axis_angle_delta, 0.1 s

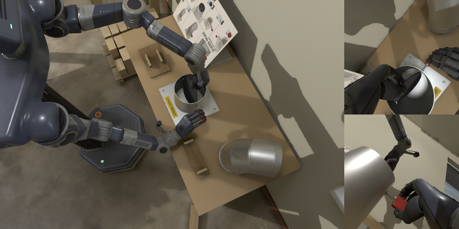R 596 -146 893, 90 34 -26, 20 20 96, 31, tips 15 22 124, 20 68 126, 5 67 125, -13 64 122, -28 64 109. L 586 -19 944, -47 -3 -88, -88 6 47, 0, tips 15 -43 124, 21 -60 123, 4 -56 125, -12 -54 121, -27 -57 109. Base. Camera 426 -457 1967, 3 30 -95, 98 -18 -2

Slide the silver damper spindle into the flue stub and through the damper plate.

right position: -0.2 0.9 0.0; rotation: 0.93 -0.11 0.36 0.2; gripper: 1.6; thumb: 0.2 2.4 -0.6; index: 0.0 -1.4 -0.4; middle: 0.0 -0.4 -0.1; ring: 0.0 -0.5 -0.1; little: 0.0 0.0 0.0
left position: 0.0 0.0 0.1; rotation: 0.47 0.88 -0.03 0.1; thumb: -0.1 -1.5 -0.6; index: 0.0 0.4 -0.1; middle: 0.1 1.1 -0.6; ring: 0.0 0.0 0.0; little: 0.0 0.0 0.0
base: 0.0 0.0 0.0
